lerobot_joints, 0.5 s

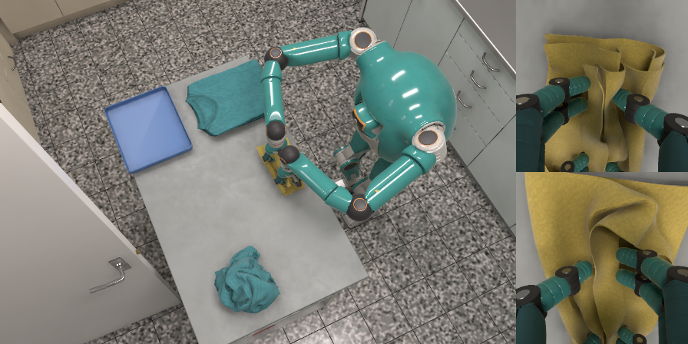R joints 93 42 -73 92 -94 87 70, 486 -63 18, -3 0 -100, -100 -1 3, 21, tips 0 -17 144, 12 21 146, -12 21 146. L joints 91 38 -68 91 -97 91 71, 484 45 19, -3 -1 -100, 100 0 -3, 22, tips 0 19 144, 12 -19 146, -12 -21 146. Torso joints 448. Base. Camera 888 680 1794, -16 -37 -92, -91 41 -1
{"right_j1.pos": 93.2, "right_j2.pos": 41.6, "right_j3.pos": -72.7, "right_j4.pos": 92.1, "right_j5.pos": -93.9, "right_j6.pos": 87.5, "right_j7.pos": 69.6, "right_grip.pos": 17, "right_thumb_x.pos": 0.0, "right_thumb_y.pos": -17.4, "right_thumb_z.pos": 144.0, "right_index_x.pos": 11.5, "right_index_y.pos": 20.9, "right_index_z.pos": 146.4, "right_middle_x.pos": -11.5, "right_middle_y.pos": 20.6, "right_middle_z.pos": 146.0, "left_j1.pos": 90.5, "left_j2.pos": 38.0, "left_j3.pos": -68.0, "left_j4.pos": 90.8, "left_j5.pos": -97.2, "left_j6.pos": 90.9, "left_j7.pos": 71.0, "left_grip.pos": 17, "left_thumb_x.pos": 0.0, "left_thumb_y.pos": 18.7, "left_thumb_z.pos": 144.4, "left_index_x.pos": 11.5, "left_index_y.pos": -18.8, "left_index_z.pos": 146.1, "left_middle_x.pos": -11.5, "left_middle_y.pos": -21.3, "left_middle_z.pos": 146.0, "t1.pos": 448.0, "forward.pos": 0.0, "left.pos": 0.0, "turn_left.pos": 0.0}

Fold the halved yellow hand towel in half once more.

{"right_j1.pos": 94.0, "right_j2.pos": 38.8, "right_j3.pos": -72.8, "right_j4.pos": 83.4, "right_j5.pos": -93.7, "right_j6.pos": 87.4, "right_j7.pos": 63.7, "right_grip.pos": 20, "right_thumb_x.pos": 0.0, "right_thumb_y.pos": -20.9, "right_thumb_z.pos": 145.8, "right_index_x.pos": 11.5, "right_index_y.pos": 21.9, "right_index_z.pos": 147.4, "right_middle_x.pos": -11.5, "right_middle_y.pos": 21.6, "right_middle_z.pos": 147.0, "left_j1.pos": 91.7, "left_j2.pos": 35.9, "left_j3.pos": -68.1, "left_j4.pos": 82.6, "left_j5.pos": -97.0, "left_j6.pos": 90.5, "left_j7.pos": 65.2, "left_grip.pos": 20, "left_thumb_x.pos": 0.0, "left_thumb_y.pos": 21.5, "left_thumb_z.pos": 145.4, "left_index_x.pos": 11.5, "left_index_y.pos": -19.9, "left_index_z.pos": 147.1, "left_middle_x.pos": -11.5, "left_middle_y.pos": -21.6, "left_middle_z.pos": 146.1, "t1.pos": 447.7, "forward.pos": 0.0, "left.pos": 0.0, "turn_left.pos": 0.0}
